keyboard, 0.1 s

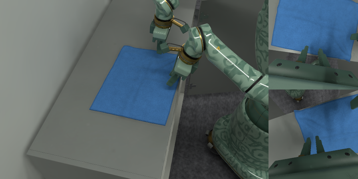R 63 703 805, -7 100 2, -30 0 -95, 17. L 93 707 649, -36 93 12, 30 -1 95, 35. Camera 1613, -4 76 65, 100 6 0

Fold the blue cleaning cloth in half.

R> a20 r2 s4 j1 z5
